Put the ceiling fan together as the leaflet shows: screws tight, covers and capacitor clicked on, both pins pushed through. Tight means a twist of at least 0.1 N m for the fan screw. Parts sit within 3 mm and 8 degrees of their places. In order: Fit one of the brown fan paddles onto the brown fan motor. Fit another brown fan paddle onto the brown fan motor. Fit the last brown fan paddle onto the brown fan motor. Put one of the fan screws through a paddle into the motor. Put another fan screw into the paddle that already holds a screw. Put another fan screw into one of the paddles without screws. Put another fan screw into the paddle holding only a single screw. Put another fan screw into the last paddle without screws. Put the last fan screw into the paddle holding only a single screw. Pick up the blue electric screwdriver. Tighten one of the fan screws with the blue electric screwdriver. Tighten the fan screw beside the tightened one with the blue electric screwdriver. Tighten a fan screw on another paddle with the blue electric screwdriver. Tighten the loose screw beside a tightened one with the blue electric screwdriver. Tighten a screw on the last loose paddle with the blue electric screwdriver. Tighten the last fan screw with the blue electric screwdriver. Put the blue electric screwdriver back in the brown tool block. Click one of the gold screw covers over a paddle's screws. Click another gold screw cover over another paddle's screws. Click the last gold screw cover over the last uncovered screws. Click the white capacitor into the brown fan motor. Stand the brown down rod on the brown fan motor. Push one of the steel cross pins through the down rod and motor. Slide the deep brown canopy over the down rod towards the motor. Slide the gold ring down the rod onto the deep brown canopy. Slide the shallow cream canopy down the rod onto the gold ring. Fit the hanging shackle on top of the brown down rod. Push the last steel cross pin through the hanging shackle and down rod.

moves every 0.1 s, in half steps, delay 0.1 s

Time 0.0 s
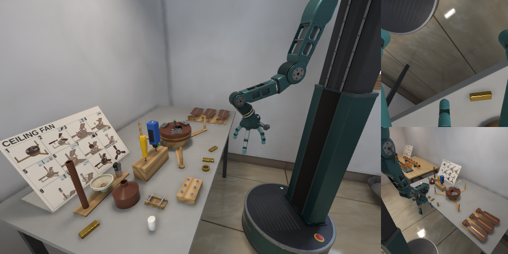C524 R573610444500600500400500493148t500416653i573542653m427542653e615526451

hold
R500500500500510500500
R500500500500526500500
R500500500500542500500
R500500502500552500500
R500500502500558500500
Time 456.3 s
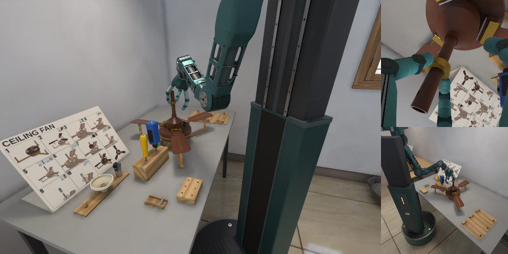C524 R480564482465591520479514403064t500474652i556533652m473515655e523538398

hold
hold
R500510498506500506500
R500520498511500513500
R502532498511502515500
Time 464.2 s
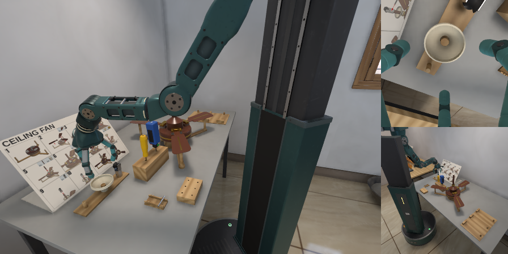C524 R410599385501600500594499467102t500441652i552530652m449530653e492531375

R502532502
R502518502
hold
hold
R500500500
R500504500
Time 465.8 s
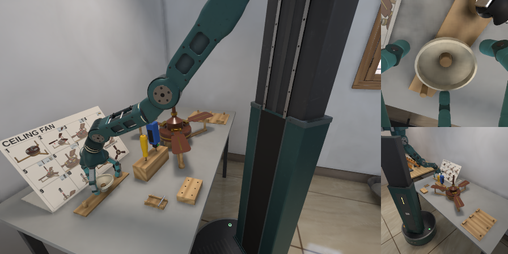C524 R410616386500600500594500466102t500441652i552530652m449530653e484526375

Rt500505500i497498500m502499500
Rt500510500i492496500m507496500
Rt500512500i489494500m510494500
Rt500500501i498499500m502499500
Rt500504500i493496500m507496500
Rt500509499i488493498m512493498
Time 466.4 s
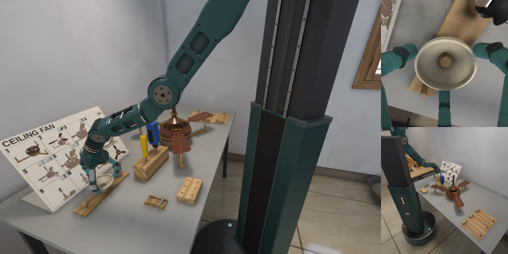C524 R410616386500600500594500466086t500449653i545526652m455526653e485526375

Rt500515498i481489497m519489497
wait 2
Rt500510498
Ri484491497m516491497
Rt500509498i485492497m515492497
hold
R500496500i485492498
R500482500t500509499m516492498
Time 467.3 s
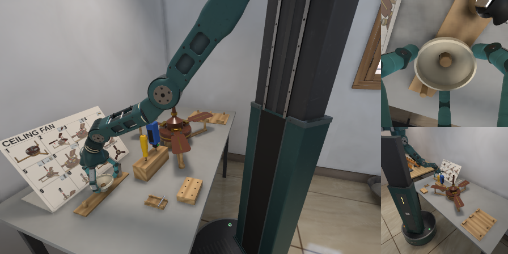C524 R410616386500600500594500466080t500453652i542524652m457525652e485526375

R502466500
R502458500i484492497
R504458500
R502456498
R502452504500500498500
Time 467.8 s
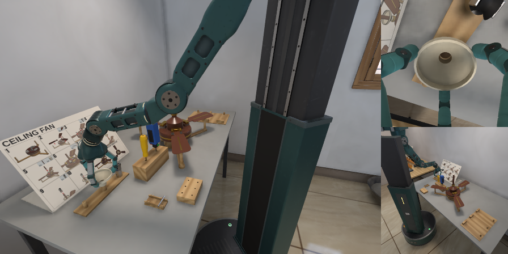C524 R411607386499600500594501466080t500453652i542524652m457525652e491531375

R502438526498504498500i484492497m516492497
R506430555500510498500i484493497m516492497
R504432577500518500500i484493497m516492497
R505440587500522500500i484493497m516492497
R511446591500526500500i484493497m516492497
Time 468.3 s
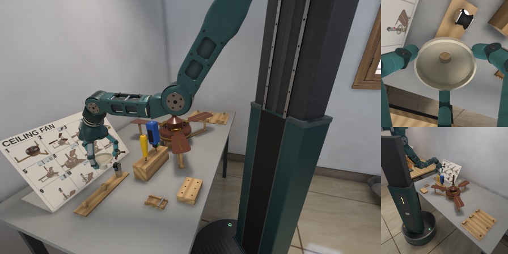C524 R412591397500600500591500458080t500453652i542524652m457525652e493531380

R519448590500528498500i484493497m516492497
R525448588500530498500i484493497m516492497
R527444590500532500500i485493497m516492497
R533446591502534500500i486494498m515493498
R537448591502534498500t500509499i486494498m515493498
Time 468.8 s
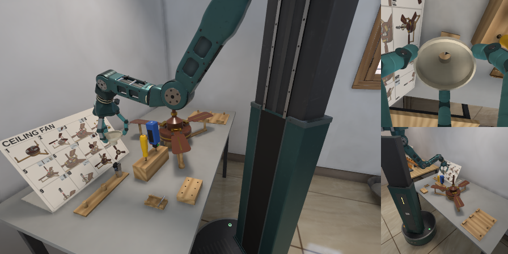C524 R417577421499600499576500435080t500453652i542524652m457525652e492529388

R541448589500534498500i486494498m514493498
R541444587500536500500t500508499i486494498m514493498
R546444586502538500500i486494498m514494498
R550446580500536498500i486495498m514494498
R556446579500536498500i486495498m514494498
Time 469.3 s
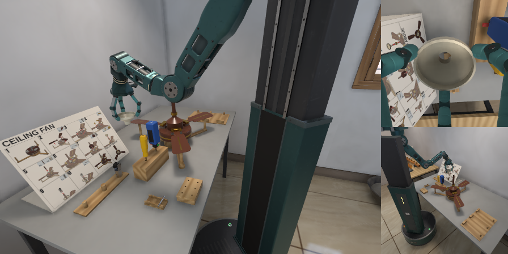C524 R429563444499600500551500414080t500453652i542524652m457525652e492526398

R562446577500538498500i486495498m514494498
R568448575502538498500i486495498m514493498
R571448572502536500500i486495498m514493498
R575448568500534500500i486495498m514494498
R577448566500532498500i486495498m514494498
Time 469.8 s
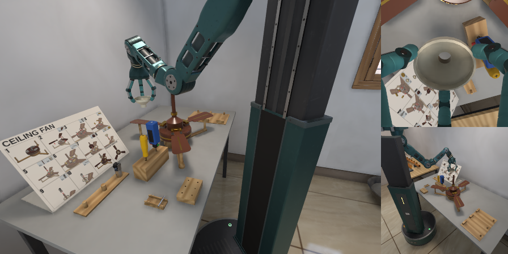C524 R446549464499600500521501402080t500453652i542524652m457525652e494522409

R581452564500532498500i486495498m514494498
R585454563500532500500i486495498m514494498
R588458557500530500500i486495498m514494498
R585462549500526498500i486495498m514494498
R573478540500520498500i486495498m514494498
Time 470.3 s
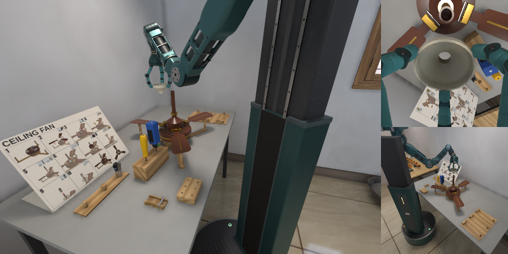C524 R468537480499600500492500400080t500453652i542524652m457525652e500518420

R558492530500514500500i486495498m514494498
R533500517i486495498m514494498
R512502505500502498500i486495498m514494498
Ri486495498m514494498
Ri486495498m514494498
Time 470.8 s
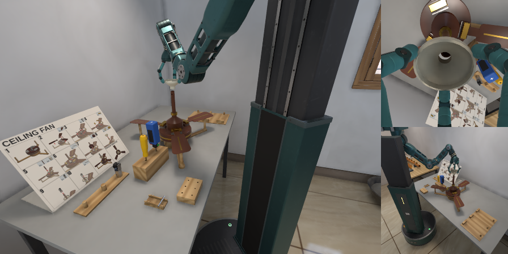C524 R478535485500600500484500401080t500453652i542524652m457525652e503518423

Ri486495498m514494498
Ri486495498m514494498
R502502500500500506500i486495498m514494498
R508506501497500514500i486495498m514494498
R512510501492500521500i486495498m514494498
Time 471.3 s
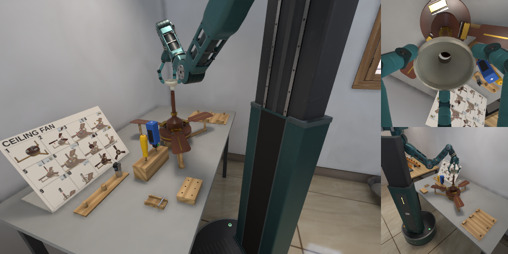C524 R478536485497600500484499401080t500453652i542524652m457525652e505519423

R516510501492500525500i486495498m514494498
R514510501492500521500i486495498m514494498
R508510501495500512500i486495498m514494498
R500508498i486496498m514494498
R494504496500500502500i486496498m514494498
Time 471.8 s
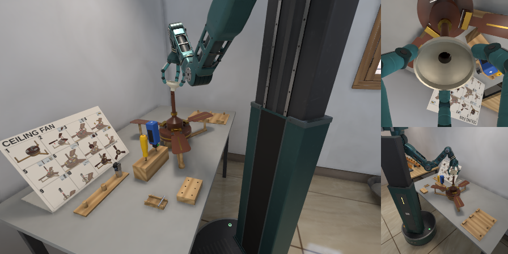C524 R480538485482598494485491402080t500453652i542524652m457525652e511521424

R492502495502500500500i486496498m514494498
R494502498502500498500i486496498m514494498
R494504498503500492500i486496498m514494498
R492504495503500486500i486496498m514494498
R488504493505500484500i486496498m514494498
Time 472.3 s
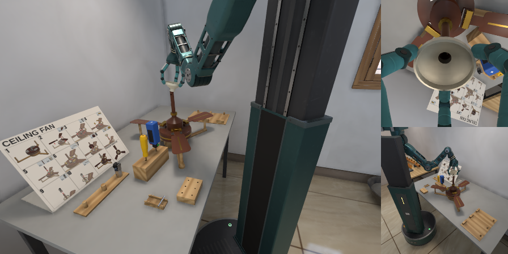C524 R479539484484599496484493401080t500453652i542524652m457525652e509521423

R488506495505500482500i486496498m514494498
R488508497506500480500i486496498m514494498
R490510497505500482500i486496498m514494498
R494510498505500486500i486496498m514494498
Ri486496498m514494498
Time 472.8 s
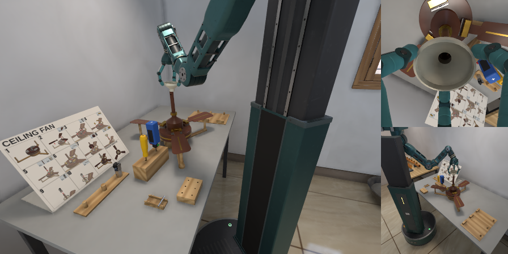C524 R477538484498600502484501401080t500453652i542524652m457525652e503520421

Ri486496498m514494498
Ri486496498m514494498
Ri486496498m514494498
R500504500i486496498m514494498
R500494498i486496498m514494498
R500490498i486496498m514494498
Ri486496498m514494498
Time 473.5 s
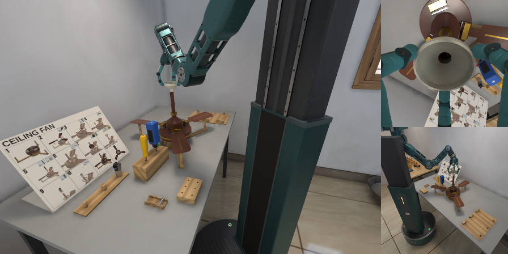C524 R477538483501600502484502401080t500453652i542524652m457525652e503520421

Ri486496498m514494498
Ri486496498m514493498
R500498500i486496498m514493498
Ri486496498m514493498
Ri486496498m514493498
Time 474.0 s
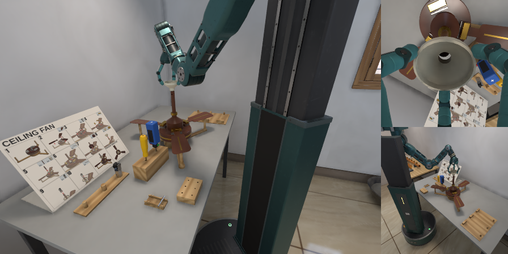C524 R477537483501600502484502401080t500453652i542524652m457525652e503519421

Ri486496498m514493498
R500498500i486496498m514493498
R500498500i486496498m514493498
Ri486496498m514493498
Ri486496498m514493498
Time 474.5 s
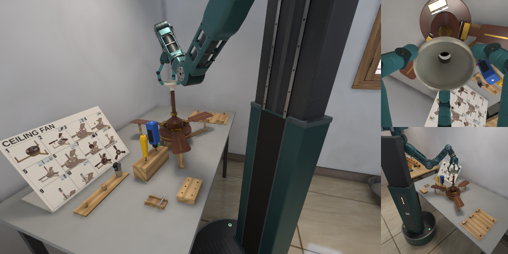C524 R477537484501600502484502401080t500453652i542524652m457525652e503519421

R500500500500500502500i486496498m514493498
R506500502495500510500i486496498m514493498
R515502507492500519500i486496498m514493498
R521502510492500525500i486496498m514493498
R521504508492500525500i486496498m514493498
R516506505492500519500i486496498m514493498
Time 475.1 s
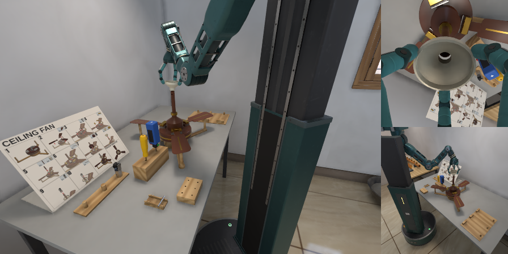C524 R479537485487599497484495401080t500453652i542524652m457525652e509520423

R506506502i486496498m515493498
R498506500i486496498m515493498
R494506498i486496498m514493498
R494504498i486496498m515493498
R494502498502500496500i486496498m515493498
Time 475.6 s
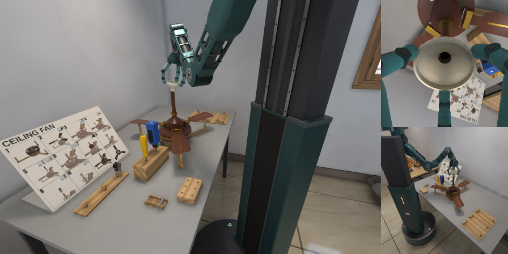C524 R480539485481598495485492402080t500453652i542524652m457525652e511521423

R492500497503500490500i486496498m515493498
R490500497505500486500i486496498m515493498
R488500497507500483500i486496498m515493498
R490502495507500483500i486497498m515493498
R492502495505500482500i486497498m515493498
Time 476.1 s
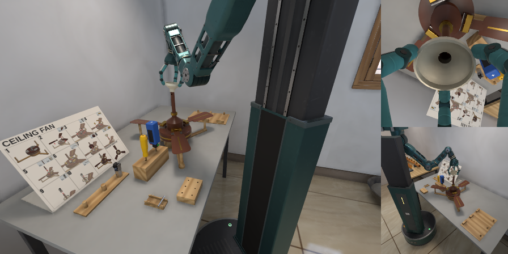C524 R478539485491600499484497401080t500453652i542524652m457525652e506520422

R494502498505500484500i486497498m515493498
Ri486497498m515493498
Ri486497498m515493498
Ri486497498m515493498
Ri486497498m515493498
Ri486497498m515493498
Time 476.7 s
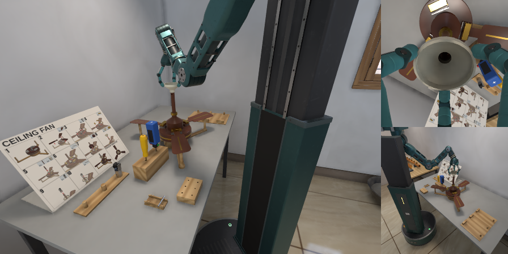C524 R477539484500600501484501401080t500453652i542524652m457525652e504520421

Ri486497498m515493498
R500500498i486497498m515493498
Ri486497498m515493498
R500502498i486497498m515493498
Ri486497498m515492498
Ri486497498m515492498
Ri486497498m515492498
R500502500500488500500i486497498m515492498
R498508500500466500500i486497499m515492498
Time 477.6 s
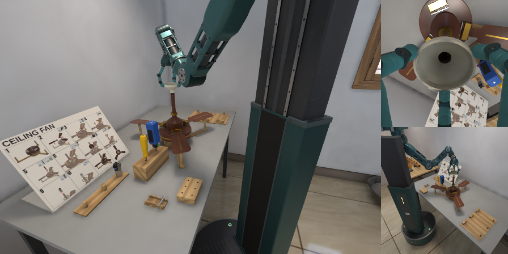C524 R477540484500600501485501401080t500453652i542524652m457525652e504521420

R498512498500460500500i486497499m515492498
R500512498500474500500i486497498m515492497
R500508500500504500500i486497498m514493498
R500508500500538500500i486497498m514493498
R500508500500560500500i486497498m513493498
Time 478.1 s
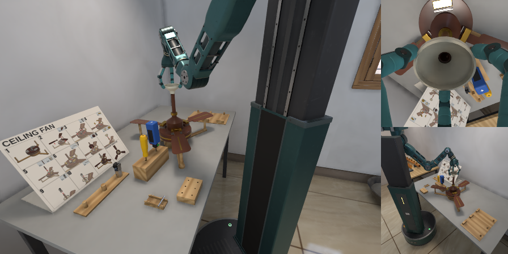C524 R477542484500600501500501400080t500453652i542524652m457525652e505522419

R500502500500568500500i486497498m514493498
R500502500i486497498m514493498
R500500500500492500500i486497498m514493498
R500502500500466500500i486497498m514493498
R500502500500470500500i486497498m514493498
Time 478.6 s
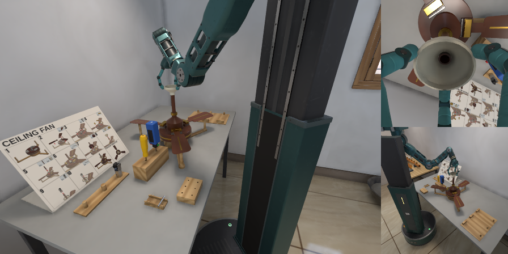C524 R477543484500600501473501404080t500453652i542524652m457525652e504521420

R500502500500484500500i486497499m514493498
Ri486497499m514492498
R500502500500498500500i486497498
Ri486497498
Ri486497498
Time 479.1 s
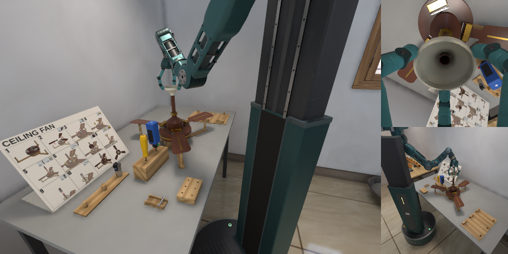C524 R477543484500600501484501401080t500453652i542524653m457525652e505522419

R500506500i486497498m514493498
R500520500i486497498m514493498
R498536502i486497498m514493498
R498548502i486497498m514493498
R500556500i486497498m514493498
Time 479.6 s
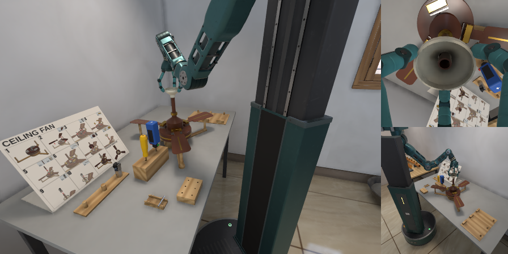C524 R477549484500600501484501401080t500453652i542524653m457525652e506523417

R502560498i486497498m514493498
R502558500i486497498m514493498
R502558500i486497498m514493498
R502548502500500500500i486497498m514493498
R502534500i486497498m514493498
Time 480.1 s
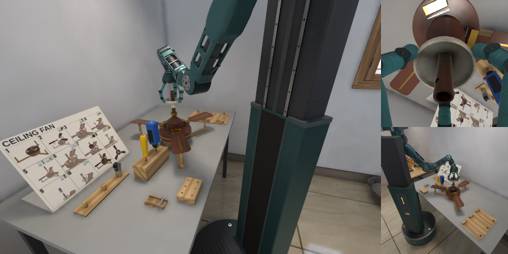C524 R477564484500600501484501401080t500453652i542524653m457525652e508527414

R500520500i486497498m514493498
R500516500i486497498
R500512500i486497498
Ri486497498
Ri486497498
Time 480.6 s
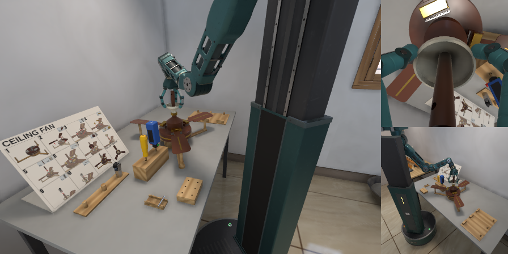C524 R477569485500600501484501401080t500453652i542524653m457525652e509528413

Ri487497498m514493498
Rt500508499i487497498m514493498
Rt500504499i493499499m507496499
Rt500499500i500500501m500500501
Ri501500500m499500500
Rt500499500i501501500m499501500
Rt500498500i502501500m498501500
Rt500497500i502501500m498501500
Rt500491500i507504500m493504500
Rt500491500i507504500
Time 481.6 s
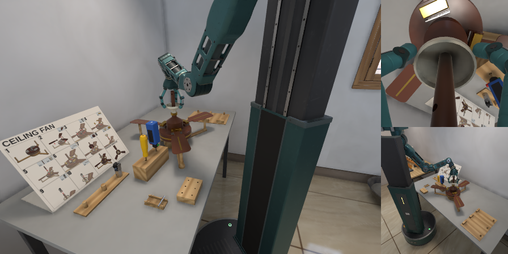C524 R477569485500600501484501401087t500449652i545526653m454526653e509528413

hold
hold
hold
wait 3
R498470500
R498438502
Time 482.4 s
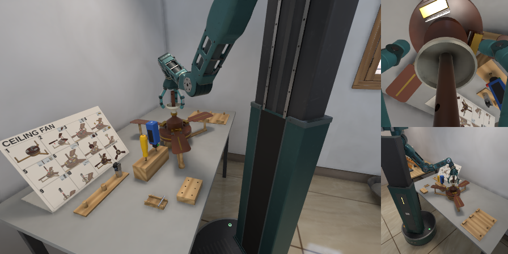C524 R477569484500600501484501401101t500441652i551529653m449530653e509527413

R498416502
R498414498498500500500
R488414493
R473424486
R446460470496498502500
